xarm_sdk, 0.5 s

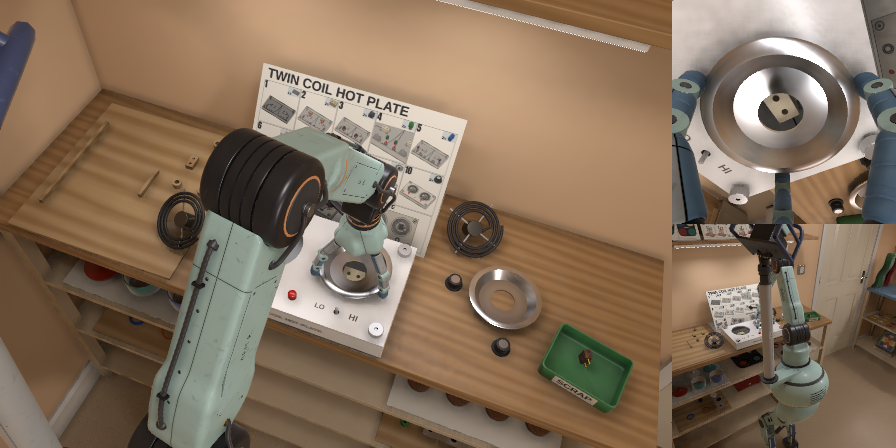R 432 -82 71, 1 0 -100, 51 -86 1, 139, tips 0 -81 146, 66 36 147, -67 36 147. Base. Camera -177 -218 1030, 57 17 -80, 35 -94 5
arm.set_servo_cartesian([431.8, -81.9, 71.5, 179.7, -0.2, 30.4])
arm.set_gripper_position(828)
arm.move_thumb(0.0, -81.0, 146.3)
arm.move_index(65.6, 36.0, 147.3)
arm.move_middle(-66.7, 36.2, 147.3)
base.move(0.0, 0.0, 0.0)

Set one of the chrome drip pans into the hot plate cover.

arm.set_servo_cartesian([431.7, -81.8, 75.1, 179.7, -0.3, 30.4])
arm.set_gripper_position(850)
arm.move_thumb(0.0, -89.2, 142.7)
arm.move_index(75.8, 42.4, 143.7)
arm.move_middle(-75.6, 42.1, 143.7)
